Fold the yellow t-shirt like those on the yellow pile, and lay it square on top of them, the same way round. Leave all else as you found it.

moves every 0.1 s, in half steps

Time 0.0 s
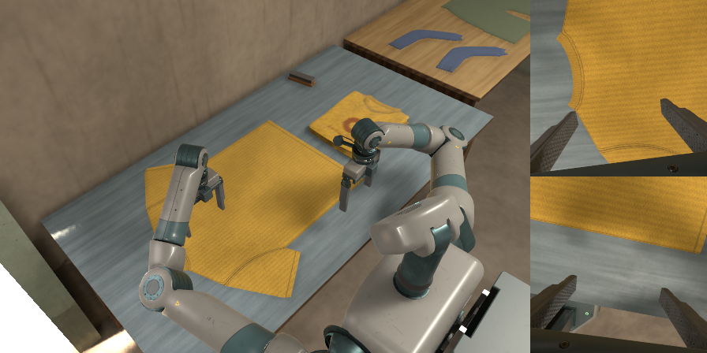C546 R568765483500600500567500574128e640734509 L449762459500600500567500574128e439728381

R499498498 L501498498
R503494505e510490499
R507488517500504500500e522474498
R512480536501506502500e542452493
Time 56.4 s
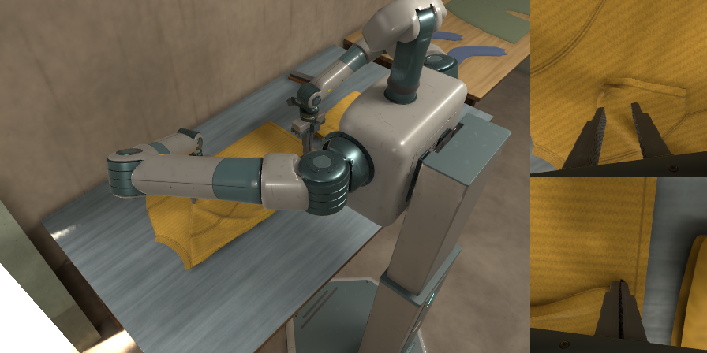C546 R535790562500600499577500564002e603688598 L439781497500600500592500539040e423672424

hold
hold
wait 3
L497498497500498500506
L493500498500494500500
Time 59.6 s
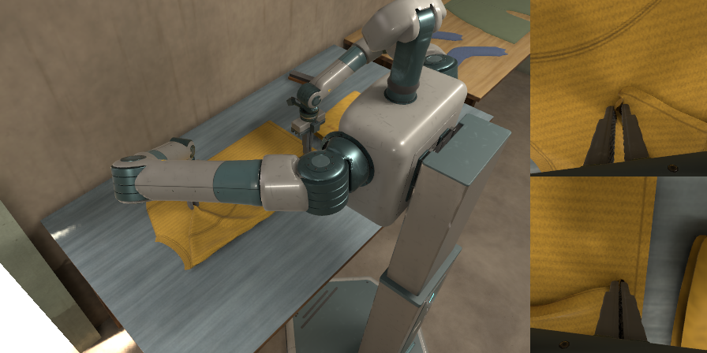C546 R535790562500600499577500564002e603688598 L431790497499600499577501564011e424678425

L499498498500500500496
hold
L501500498500500500497
L502500499
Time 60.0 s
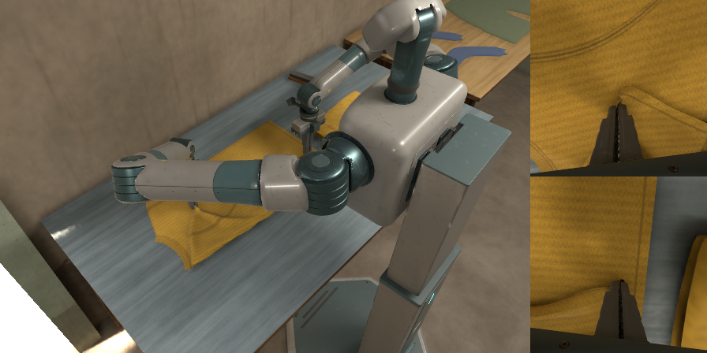C546 R535790562500600499577500564002e603688598 L431790497500600499577501564003e424678425

hold
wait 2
L501498498502500499504
hold
hold
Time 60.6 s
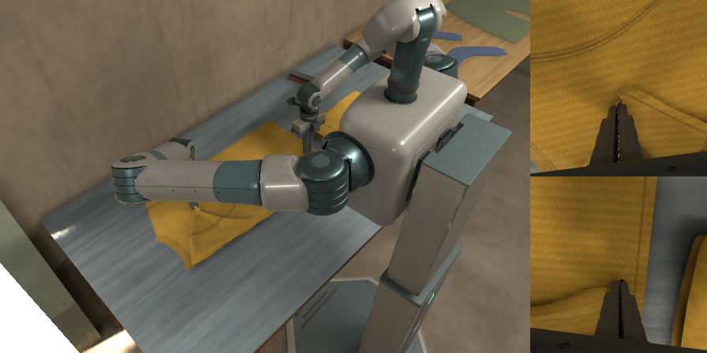C546 R535790562500600499577500564002e603688598 L431790497500600500577500564003e424678425

hold
hold
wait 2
R503496497 L505488495498500501500
R507490496500498500500 L509478487
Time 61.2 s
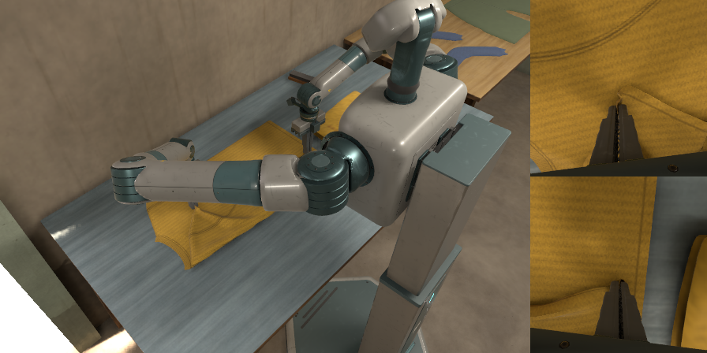C546 R535790562500600499577500564002e603688598 L432789497500600500577500564003e424678424

R513486495 L515462479498498499500
R517482493501498502500 L519450470497498497500
R520478491501498502500 L525440462495496495500
R522474490500496500500 L531434459494496493500e492462471
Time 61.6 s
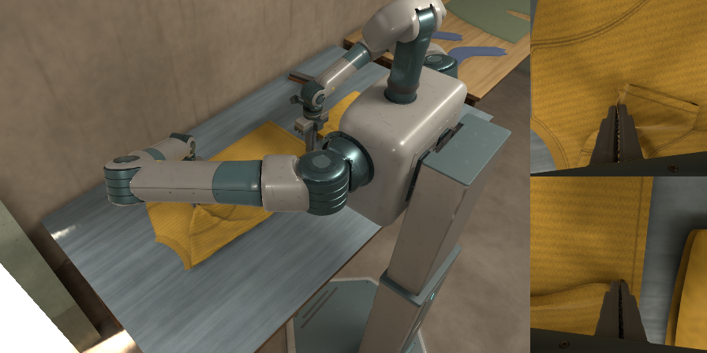C546 R538786561500600500576501565002e606686598 L435781492501600498576500565003e423673420

R524474490500496500500 L536436457492496494500e493458475
R524476490500496500500 L538438457492498494500
R526478489 L545442457492498494500
R524476488500496500500 L547444457492498492500
